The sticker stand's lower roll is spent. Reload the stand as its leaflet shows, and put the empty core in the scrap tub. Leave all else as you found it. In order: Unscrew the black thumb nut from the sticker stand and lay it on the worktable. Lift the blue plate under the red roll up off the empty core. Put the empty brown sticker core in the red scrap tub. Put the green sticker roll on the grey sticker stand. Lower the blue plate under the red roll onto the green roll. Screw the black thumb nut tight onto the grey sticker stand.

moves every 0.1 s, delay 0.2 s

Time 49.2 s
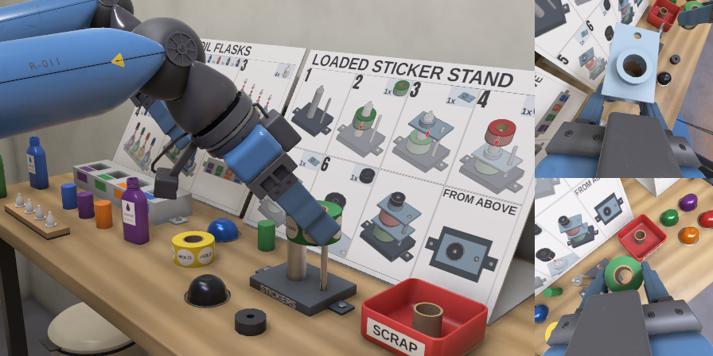C517 R514559403564575514521500402057e414515345 L476552461559574469454500411057e372516440

R494493532500504500500
R496501521
R498508512500501500500
R499513505
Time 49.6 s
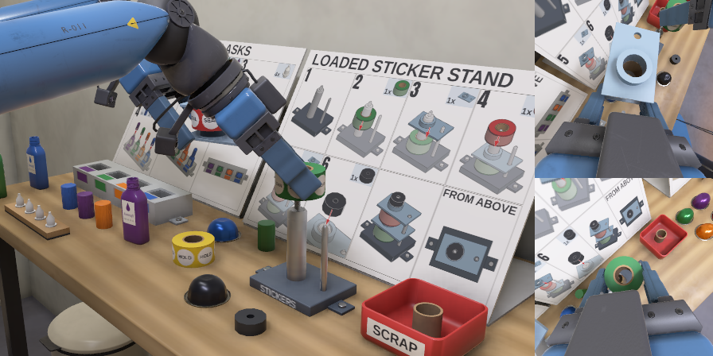C517 R511554419565575509515499401057e420512355 L476552461559574469454500411057e372516440

R500514501
R500509499
hold
hold
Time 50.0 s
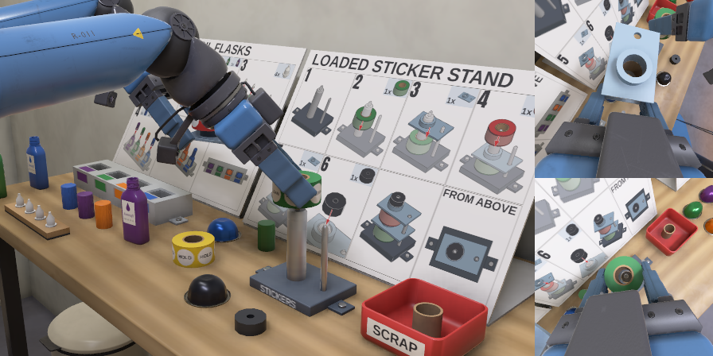C517 R511559424565575508513499401057e421511358 L476552461559574469454500411057e372516440

hold
hold
R500501499
R500502499
R500503499
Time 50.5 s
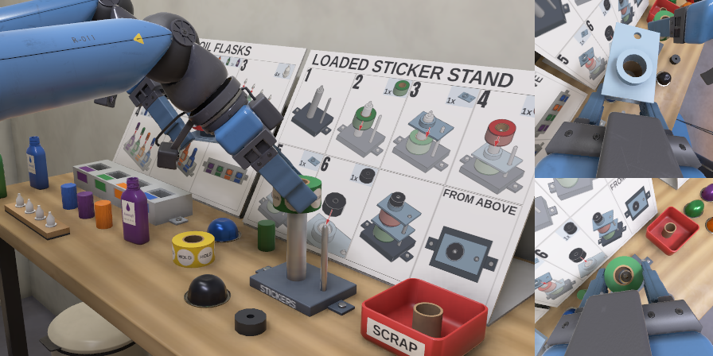C517 R511560424565575508513499401057e421511358 L476552461559574469454500411057e372516440

R499503500
R499503500
R499503500
R500503500
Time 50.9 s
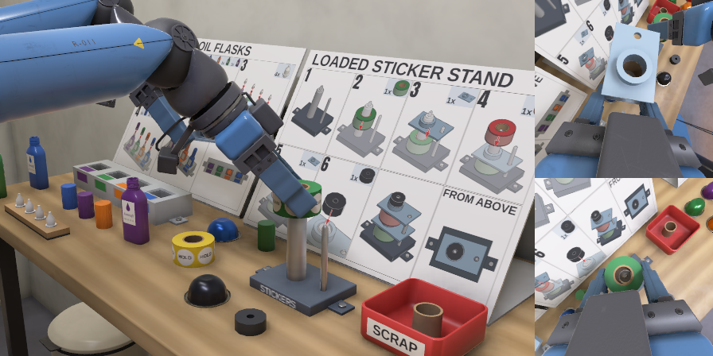C517 R511562423565575508513499401057e421511357 L476552461559574469454500411057e372516440

R500502500
hold
hold
R499508500
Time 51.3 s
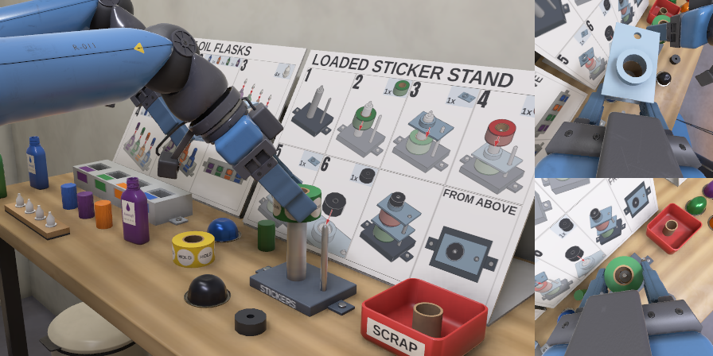C517 R511563423565575508513499401057e421511358 L476552461559574469454500411057e372516440

R499518500
R499526500
R499530500
R499531500
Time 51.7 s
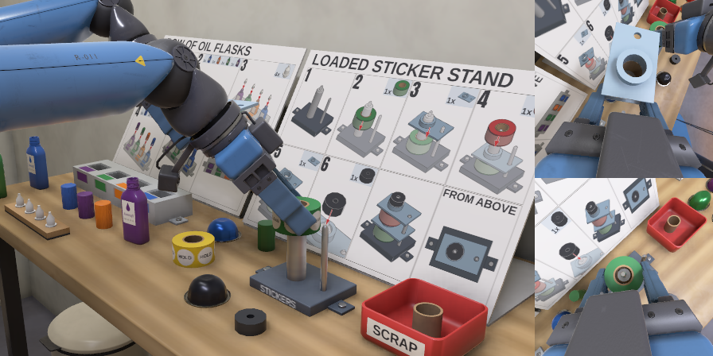C517 R511568423566575508513499401057e421511358 L476552461559574469454500411057e372516440

R500528500
R500520500
R499512500501500500514
R499506500500500500511
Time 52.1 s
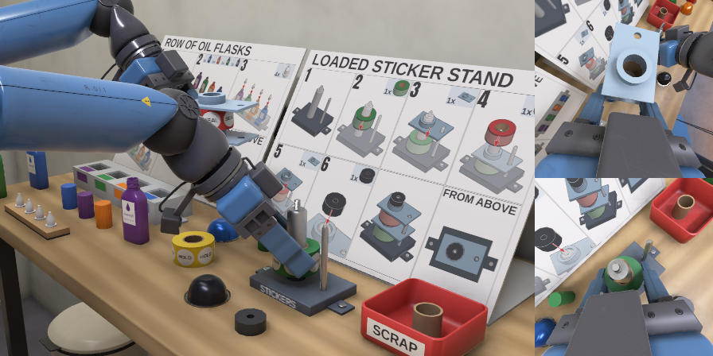C517 R511581423566575508513499401057e424510361 L476552461559574469454500411057e372516440

hold
hold
hold
R500500500
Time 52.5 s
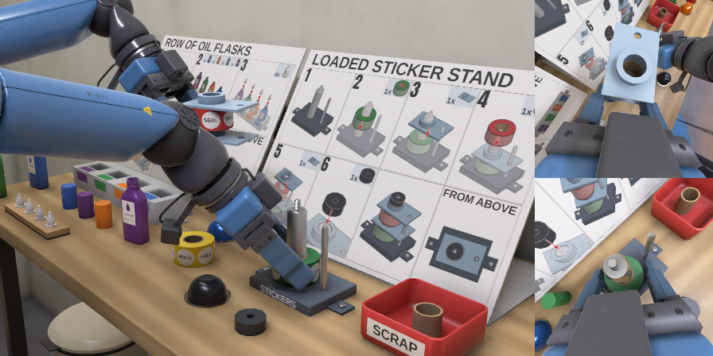C517 R511584423566575508513499401069e425509362 L476552461559574469454500411057e372516440

hold
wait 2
R494493499
R488486498
R482480497
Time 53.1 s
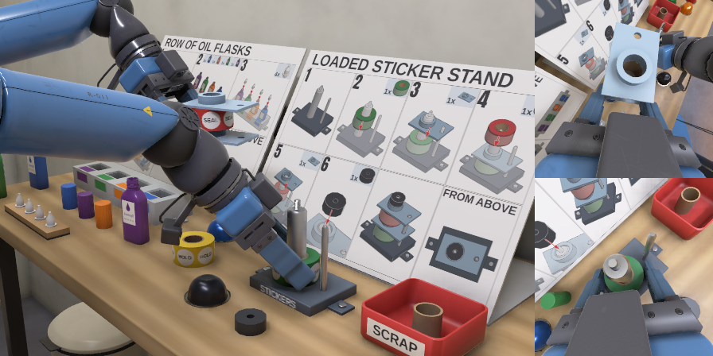C517 R511583423566575508513499401068e425509362 L476552461559574469454500411057e372516440

R479477497 L500499499
R481480496499498501500 L503500495500501500500
R486485494498494504497 L508501490500503500500
R491492490495489507507 L515502483500505500500
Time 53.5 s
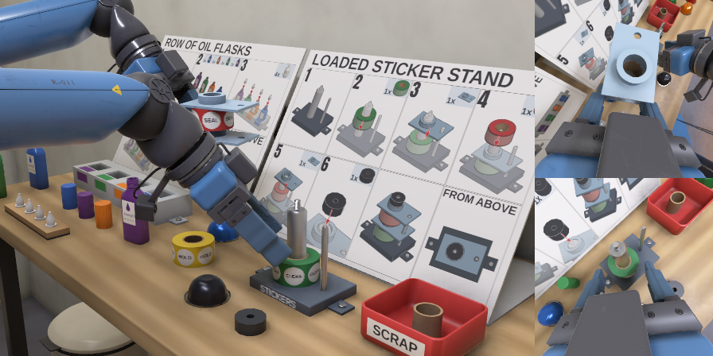C517 R502575422565575509514499401068e418512356 L477552461559574469454500411057e372516441

R493499485492483511504 L521503477500507500500
R495504483490480513500 L526504472500508499500
R497506482490478514504 L528505468500509499500
R498506481489477515500 L528505467500510500500
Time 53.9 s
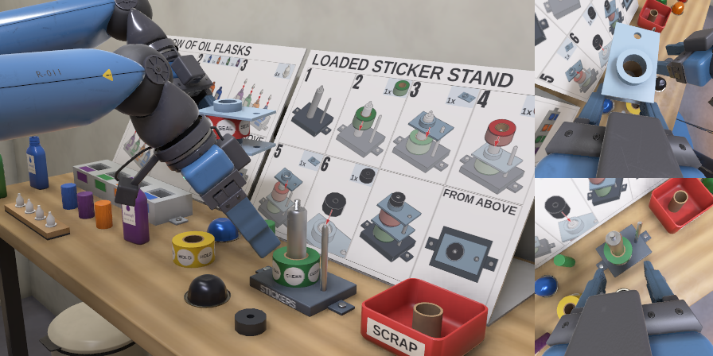C517 R498572417553584513534494406065e415514350 L484553453556575464446500416057e377515442

R498505481489478515490 L528505467500510500500
R497506481489478514500 L527504468499509500500
R497505480489477514500 L526504471499509500500
R496505479490478514500 L521504476500507499500
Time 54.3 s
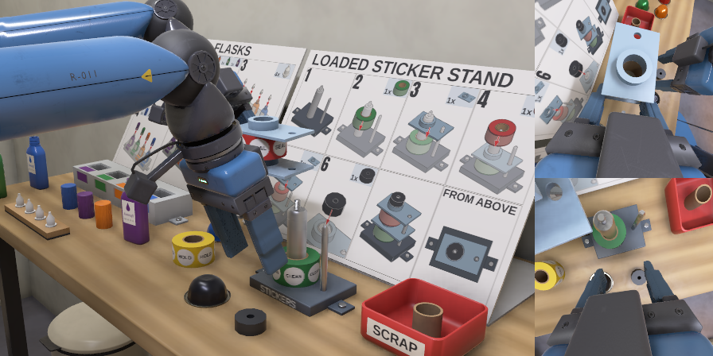C517 R497575409528595513565491424058e419514350 L496556438550575456434500424057e388513443

R497504481490480513497 L515505481500505499500
R497503484492484510500 L509509489500503500500
R498501490495489507500 L505512496
R499501495497494504500 L501513498
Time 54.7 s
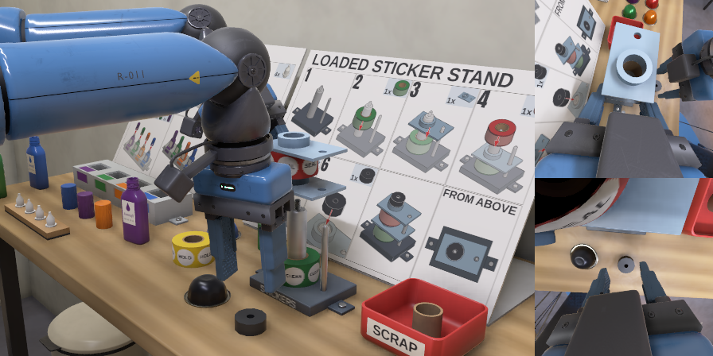C517 R496577400505600504587497450052e426511352 L505559428546574451427500431057e399509443

L499511499
L499507500
hold
hold
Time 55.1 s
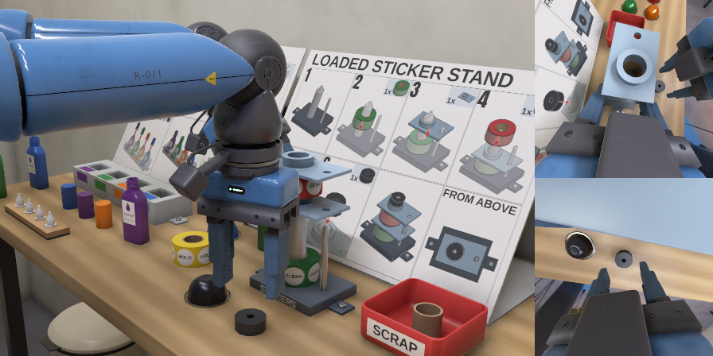C517 R495578398500600500590500457052e429510354 L506564427545574451427500431057e401509443

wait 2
L500501499
L500502499
L500503500
L499505500
